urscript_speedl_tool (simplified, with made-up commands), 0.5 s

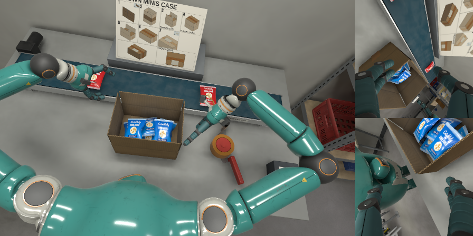R 143 689 295, -52 78 -34, 47 60 64, 126, tips 0 -75 146, 12 74 147, -12 74 147. L -201 687 486, 53 78 33, 47 -59 65, 82, tips 0 50 146, 12 -49 147, -12 -49 147. Base. Camera 1745, 10 88 46, 99 -11 0

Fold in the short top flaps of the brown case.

right: speedl(in_tool([0.040, 0.011, 0.064, 0.01, -0.02, -0.03]), a=5)
right: rq_move(0)
right: set_thumb([0.000, 0.000, 0.000])
right: set_index([0.000, 0.000, 0.000])
right: set_middle([0.000, 0.000, 0.000])
left: speedl(in_tool([-0.035, -0.012, 0.061, -0.01, 0.04, -0.05]), a=5)
left: rq_move(1)
left: set_thumb([0.000, 0.043, 0.001])
left: set_index([0.000, -0.044, 0.000])
left: set_middle([0.000, -0.045, 0.000])
set_base([0.000, 0.000, 0.000])
